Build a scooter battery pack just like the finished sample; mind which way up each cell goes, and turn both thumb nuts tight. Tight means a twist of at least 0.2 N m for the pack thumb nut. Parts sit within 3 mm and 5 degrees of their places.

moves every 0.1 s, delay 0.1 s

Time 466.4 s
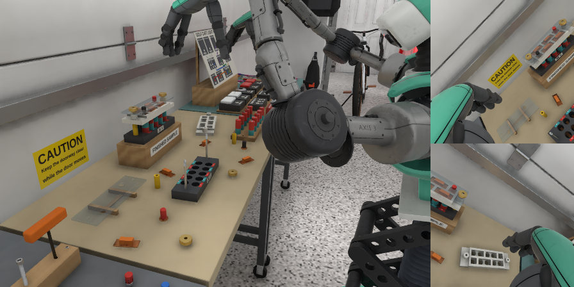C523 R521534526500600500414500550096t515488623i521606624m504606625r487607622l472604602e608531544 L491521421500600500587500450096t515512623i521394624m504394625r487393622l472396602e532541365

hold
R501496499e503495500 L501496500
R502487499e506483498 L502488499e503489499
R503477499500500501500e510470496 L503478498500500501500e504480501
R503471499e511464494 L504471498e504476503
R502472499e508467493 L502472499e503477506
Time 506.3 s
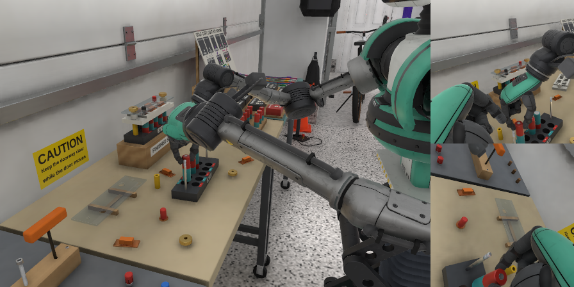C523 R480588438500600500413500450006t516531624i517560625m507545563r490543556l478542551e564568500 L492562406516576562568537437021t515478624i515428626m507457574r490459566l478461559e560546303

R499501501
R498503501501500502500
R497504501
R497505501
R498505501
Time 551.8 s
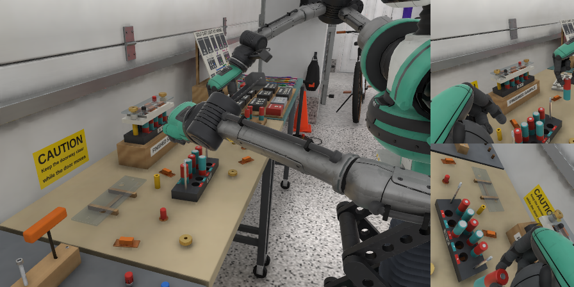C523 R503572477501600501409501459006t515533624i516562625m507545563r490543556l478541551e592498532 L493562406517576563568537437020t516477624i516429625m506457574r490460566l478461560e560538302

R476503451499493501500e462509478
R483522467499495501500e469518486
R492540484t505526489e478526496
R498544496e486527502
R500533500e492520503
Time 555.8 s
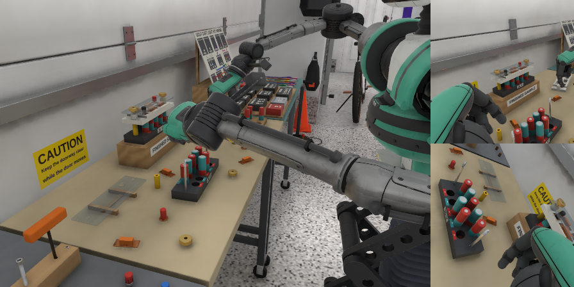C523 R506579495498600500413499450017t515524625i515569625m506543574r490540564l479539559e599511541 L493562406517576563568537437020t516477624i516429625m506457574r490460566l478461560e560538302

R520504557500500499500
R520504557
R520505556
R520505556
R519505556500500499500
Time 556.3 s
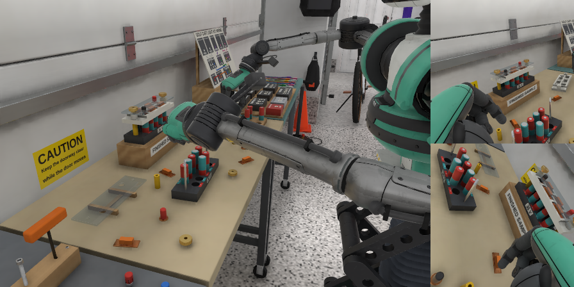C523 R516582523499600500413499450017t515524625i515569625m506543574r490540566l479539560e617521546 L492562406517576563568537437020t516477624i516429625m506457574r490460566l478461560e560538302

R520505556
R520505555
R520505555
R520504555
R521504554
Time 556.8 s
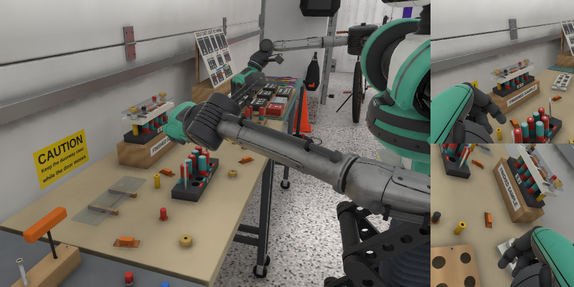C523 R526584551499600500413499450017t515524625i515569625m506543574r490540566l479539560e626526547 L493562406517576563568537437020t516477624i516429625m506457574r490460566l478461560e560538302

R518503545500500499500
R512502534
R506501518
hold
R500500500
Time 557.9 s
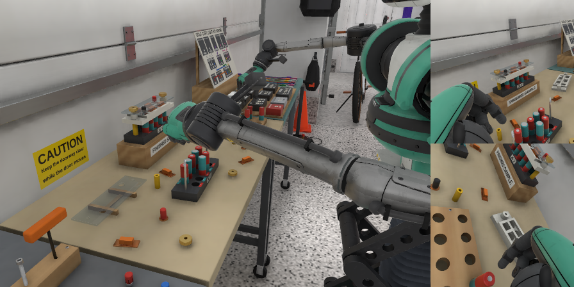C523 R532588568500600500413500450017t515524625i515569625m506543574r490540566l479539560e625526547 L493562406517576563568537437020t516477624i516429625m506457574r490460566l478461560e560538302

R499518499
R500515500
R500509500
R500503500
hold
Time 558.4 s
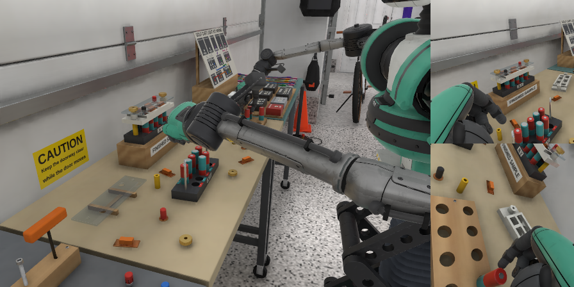C523 R531596568500600500414500450017t515524625i515569625m506543574r490540566l479539560e623527547 L493562406517576563568537437020t516477624i516429625m506457574r490460566l478461560e560538302

hold
R500500499t500506500i500495500
hold
Rt500506500i500495500
Rt500506500i500495500
Rt499505500i500495500
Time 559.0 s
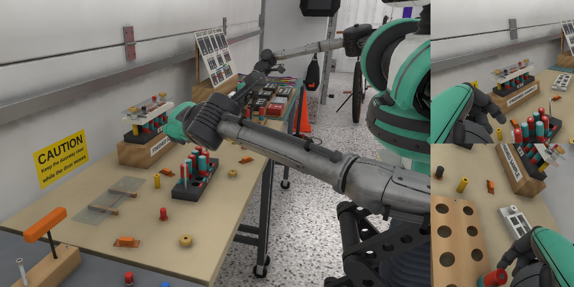C523 R531596568500600501414500450010t515529625i515565626m506543574r490540566l479539560e623527547 L492562406517576563568537437020t516477624i516429625m506457574r490460566l478461560e560538302

Rt500502499i500498499
Rt501512496i502488496m500500498r500500499l500500499
Rt503523491i504478491m500500497r500500497l501500497
Rt503530487i505472487
R500498499m500500497r500500497
R500490499t503528488i504472487m500500497r500500497l501500497
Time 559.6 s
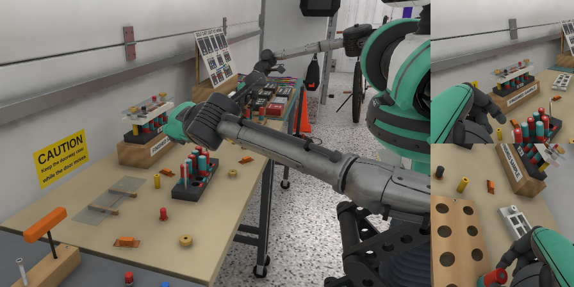C523 R531596568500600501414500450005t515533624i516562625m506543572r490540563l479539557e623527547 L492562406517576563568537437020t516477624i516429625m506457574r490460566l478461560e560538302

R500481500m500500497
R500470500m500500497r500500497
R500463499m500500497r500501497l500500498
R500462499
R500463500499500499500m500500497r500501498l500501498
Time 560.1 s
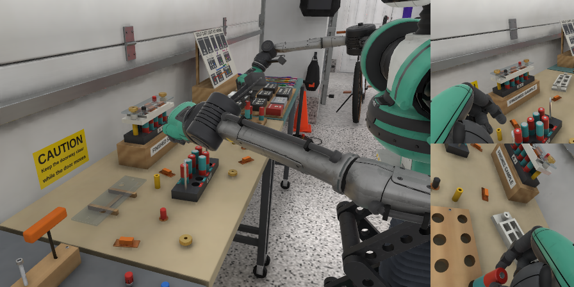C523 R531586568500600501414500450005t515533624i517562625m506543567r490540559l479539554e625526547 L492562406517576563568537437020t516477624i516429625m506457574r490460566l478461560e560538302

R500457500
R499447499500501500500
R499442493500503500500t504527488m500501498r499501499l500501499
R499445484500506500500
R497460468500512499500
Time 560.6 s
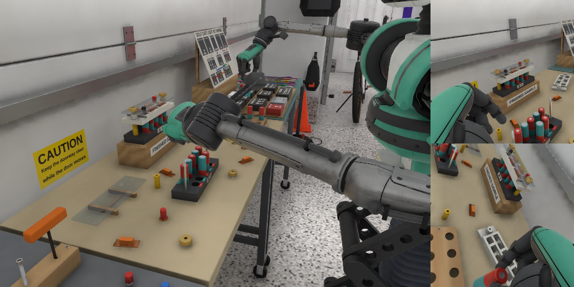C523 R531563567500600500413500451005t515533624i517562625m506544564r490541557l479540552e626522546 L492562406517576563568537437020t516477624i516429625m506457574r490460566l478461560e560538302

R496476455500517500500m500501499r500501499l500501499
R495488447500520500500
R495493446499520500500
R495496446499521500500
R495497448499520500500
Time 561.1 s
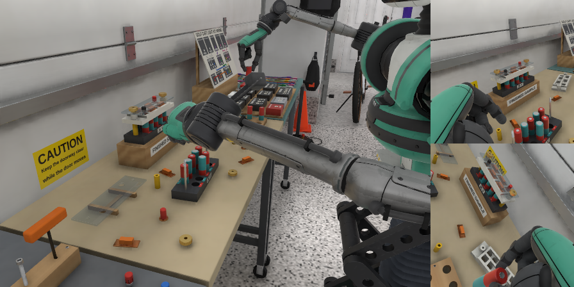C523 R529550546500600501403500477006t516533624i517562625m506545562r490542556l478542551e632525546 L493562406517576563568537437020t516477624i516429625m506457574r490460566l478461560e560538302

R496497456499517500500
R497498467499512500500
R498499483499507500500
R499499494
hold
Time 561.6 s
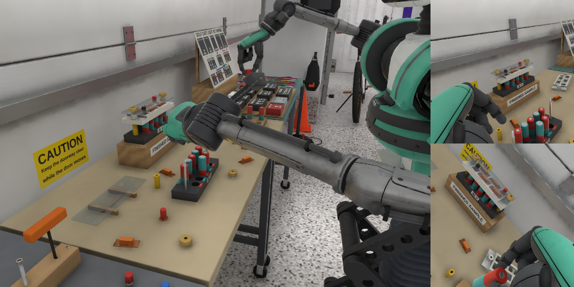C523 R527549527500600500400500502006t516533624i517562625m506545562r490542556l478542551e631523546 L492562406517576563568537437020t516477624i516429625m506457574r490460566l478461560e560538302

hold
hold
Rt505527489r500501500
hold
Re502495499 Le500501500
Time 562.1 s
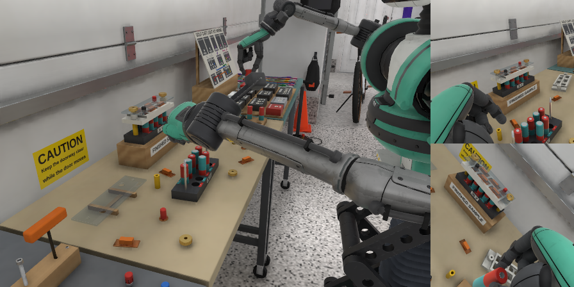C523 R527549526500600499400500502006t516533624i517562625m506545562r490542556l478542551e631523546 L492562406517576563568537437020t516477624i516429625m506457574r490460566l478461560e560538302

R500500500501500500500
Re504490498
Re504489498
Re506485497
Re505482496
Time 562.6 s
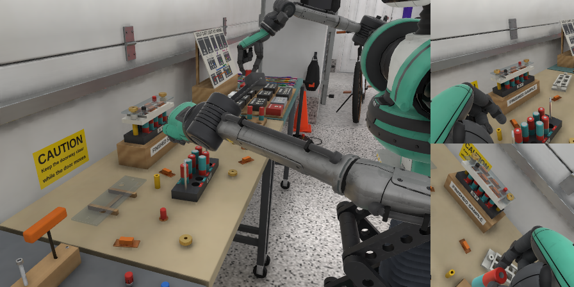C523 R527549526500600500400500502006t518533624i517562625m506545562r490543556l478542551e632518545 L492562406517576563568537437020t516477624i516429625m506457574r490460566l478461560e560538302

Re507476494
R501499500e506470491
Re506466488
Re504474490
hold
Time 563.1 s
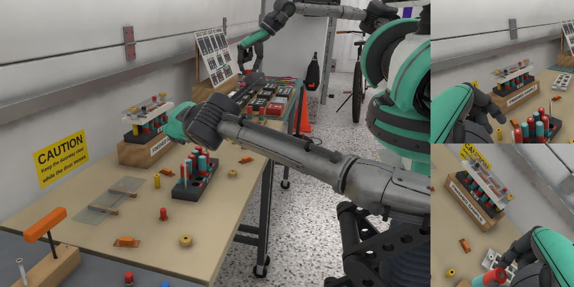C523 R527549527500600500400500502006t518533624i517562625m506545562r490543556l478542551e635507542 L493562406517576563568537437020t516477624i516429625m506457574r490460566l478461560e560538302

hold
hold
R498500495496499502500t502528488 L501498505504500499500
R496500489492498504500 L501497511509500498500
R494500482487497506500 L502496518514500496500
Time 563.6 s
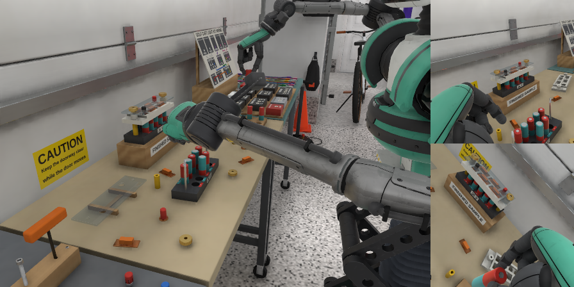C523 R527549526499600499400500502006t518533624i517562625m506545562r490543556l478542551e635504541 L493562407517575564568538437020t516477624i516429625m506457574r490460566l478461560e560538302

R492501478483497508500 L502495523517500495500e493514506
R490502476481497509500 L503495526519500495500
R490501475481496509500 L503495527520500495500e493532512
R490502474482496509500 L504496527521500495500e496545516
R490502473481496509500t501527488 L504495527521500494500e499554521
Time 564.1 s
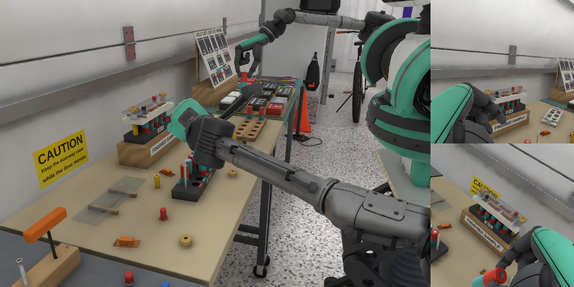C523 R522550514487595471401486498006t518533624i517562625m506545562r490543556l478542551e635518545 L494558419522552582571549450020t516477624i516429626m506457574r490460566l478461560e556547305

R490503474481497509500 L503494527521500494500e502558528
R490503475481496509500e492552500 L503494527520500494500e506560535
R489503475481496509500e490551497 L503494527520500495500e510559541
R489503474481496510500 L504495526519499495500e513556546
R489503474481497509500 L502496522516499496500e513545543
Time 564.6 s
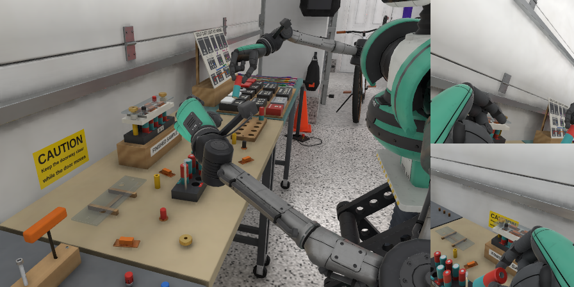C523 R517551500477578442404471499006t517533624i517562625m506545562r490543556l478542551e632540546 L496554433526519595576556468020t516477624i516429625m506457574r490460566l478461560e558575320

R489503473481497509500 L502496516512500497500e512532536
R489503473481496509500 L501497509507500498500
R490504472481496509500
R489504472481496509500
R489504472481497509500
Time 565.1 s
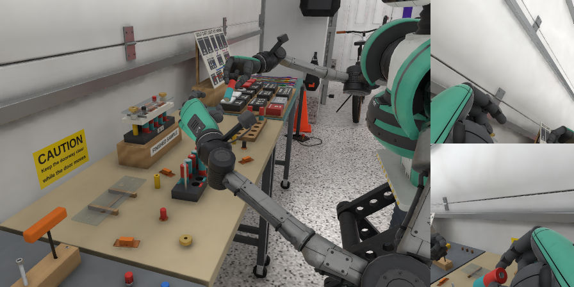C523 R511551486471551419410457504006t516533624i517562625m506545562r490543556l478542551e626563539 L496552440526500597579557479020t516477624i516429626m506457574r490460566l478461560e562589334

R489504473481497509500
R489504473482496509500
R489504472482496509500
R489504473482497509500
R491504477485497507500
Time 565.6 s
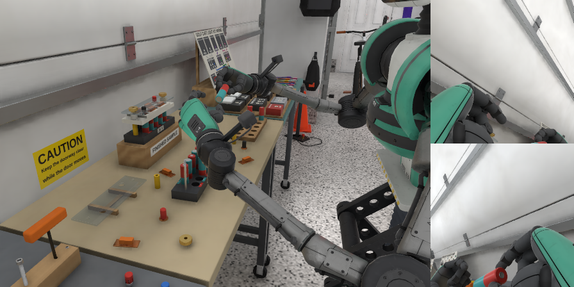C523 R506552472472519406417446514006t516533624i517562625m506545562r490543556l478542551e617586522 L496552440526500597579557479020t516477624i516429625m506457574r490460566l478461560e562589334

R494502483489498506500
R497500491494499503500
R499500497497500501500
hold
hold
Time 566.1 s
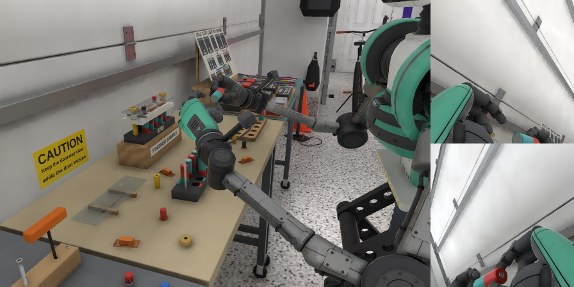C523 R503553464474500403421443521006t516533624i517562625m506545562r490543556l478542551e613595507 L496552440526500597579557479020t516477624i516429626m506457574r490460566l478461560e562589334

hold
L502500505501500500500
Rt503527489 L503501511502499500500
L505501517503499499500
L506501519
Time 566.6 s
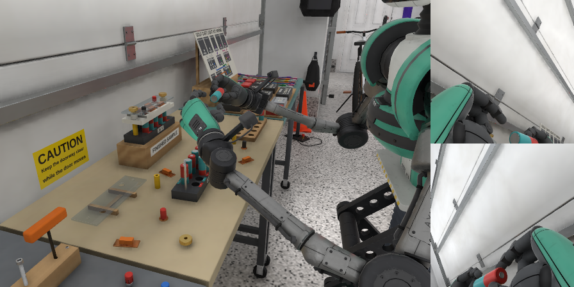C523 R503553464474500403421443521006t516533624i517562625m506545562r490543556l478542551e613595507 L497553442525498597579557480020t516477624i516429625m506457574r490460566l478461560e562590336

L505500517
L503500512501499500500
L502500507
hold
hold
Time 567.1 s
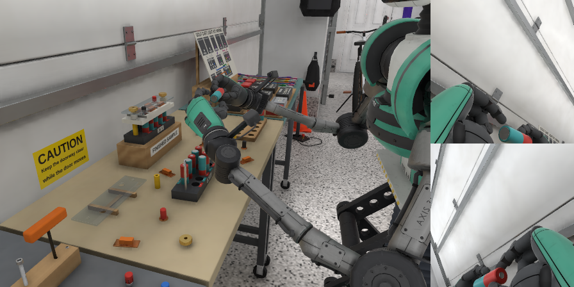C523 R503553464474500403421443521006t516533624i517562625m506545562r490543556l478542551e613595507 L499553449524496597580557482020t516477624i516429625m506457574r490460566l478461560e563593342

hold
L500500500t499498500i499503500
L500501501t499496500i499505500
Li500505500
Lt500496500i500506500
Lt500497500i500506500
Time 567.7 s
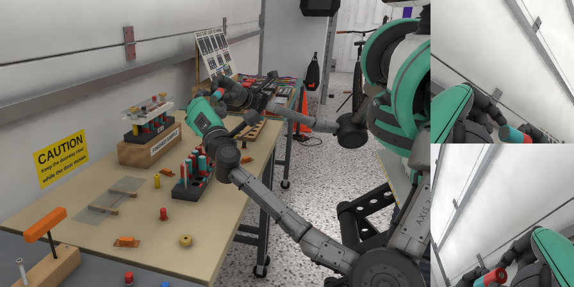C523 R503553464474500403421443521006t516533624i517562625m506545562r490543556l478542551e613595507 L499553449524496597580557482014t515474624i515433626m506457574r490460566l478461560e563593342

Lt500497500i500506500
Lt500497500i501506500
Lt500496500i500501499
Lt501500500i500504499
Lt501490497i502514495m500500498r500500499l501500499
Lt502480493i504525491m500500497r500500497l501500497
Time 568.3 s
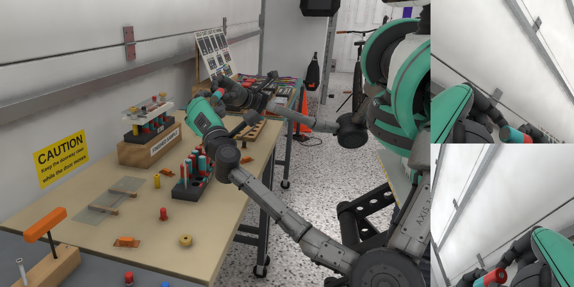C523 R503553464474500403421443521006t516533624i517562625m506545562r490543556l478542551e613595507 L499553449524496597580557482009t515471624i515438626m506457575r490460566l478461560e563593342

R500500500t502514496i502485495 Lt503471488i506530486m500500497
R500500501t500501500i500500501 L501500499t503472489m500500497r500500497l501500497
R501500502t500499500i500501500 L501500498t501479493i504522491m500500497r500500497l501499497
R501499503t500499500i500502500 L500499497t500488497i502514496m500500497
R503499508t500499499i500502499 L498499494499501501500m500500497r500500497l500500498
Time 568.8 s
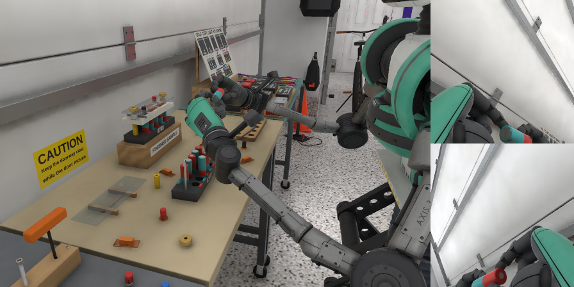C523 R503553464474500403421443521009t516531625i517564626m506545562r490543556l478542551e613595507 L499553449524496597580557482006t515470624i516440625m507456570r490460562l479461556e563593342

R505500517t500499499i500503499 L496500490497502502500t501487496m500500497r500499497l500500498
R509503528503501498500t500494500i499505500m500499504r500499502l500499503e512492517 L495501489494503505500t502486496m500500497l500500498
R514505538508503495500t499494500i498503500m500498507r500498506 L495502492489504508500
R517507544513504492500m500499508r500499505l501498506 L496503495486506510500m500500497r500499498l500499498
R519508544515505490500i499501500m500499507r500499503l500499503 L496503496484506510500e474472481
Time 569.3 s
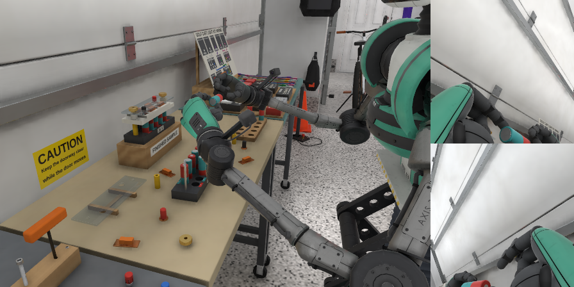C523 R506554475472505404420444520016t516526624i516568625m506544566r490542558l478541553e618592513 L497554445528506596576560475007t514470624i515440626m507456566r490459558l479460553e559589337

R519508543516505490500m500500502r500500502l500500503 L495504496484506511500e475471484
R519508541516505490500m500500502r500500502l500500502 L495503496484506511500t503487496m500499498r499499499l500499499
R519508541516505490500m500500502r500500502 L496503496484507511500
R519508541516506490500r500500502 L496503497484507511500
R518508542517505490500m500500502r500500502l500500501 L495503497484506511500
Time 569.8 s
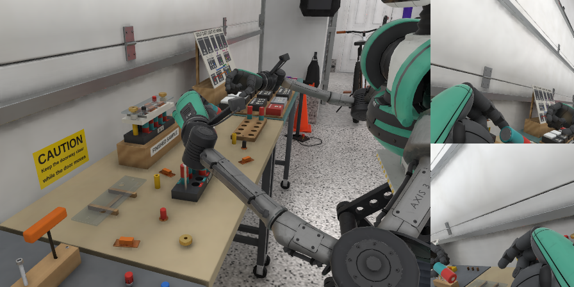C523 R516560499467538414412455514017t515524624i515570625m506543573r490541563l478540558e635574531 L495558443534540585558562448008t514471624i516441626m507455563r490458556l478459551e546573330

R518509542517505489500e521468516 L495503497484506511500
R518509542516505489500e517470513 L496504497484506511500
R518509541516506489500r500499501l501499501 L496504497484507511500
R518509541516506490500 L496503497484507511500
R518510541517506490500 L496503498484506511500
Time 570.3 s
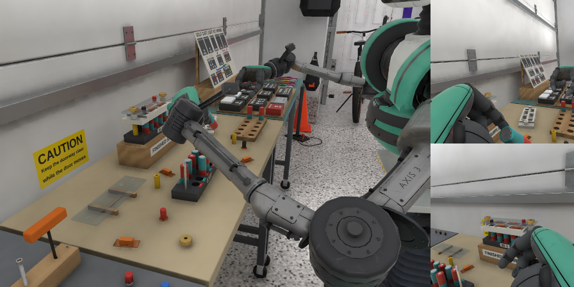C523 R524565518468563430406467512017t515524624i515570625m506543574r490541565l478540559e643563536 L493561441533565569542555428008t515471624i516441626m507455562r490458556l478459551e539565330

R518510541517505489500 L497504498484506511500
R518510541517505489500 L497504498485506511500
R518511542516506489500 L497504498485507511500
R518511542516506489500 L497504498484507511500
R518510541517506489500e505488503 L497504498484506511500
